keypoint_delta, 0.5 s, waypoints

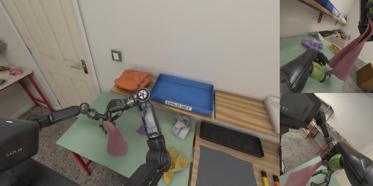R -151 570 433, -42 91 -6, -89 -42 -15, 0, tips 15 37 125, 23 48 125, 4 50 125, -13 47 121, -28 49 109. L -196 764 488, 37 50 -78, -90 0 -43, 26, tips 15 -26 124, 21 -67 125, 4 -68 125, -13 -68 122, -28 -70 109. Base. Camera 923, 0 67 75, 100 0 0

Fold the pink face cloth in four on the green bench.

R500500500t502523490i497489496m500494497r500501500l500500500 L500500500504500502496500498t500500500i500500500m500500500r500500500l500500500 B500500500
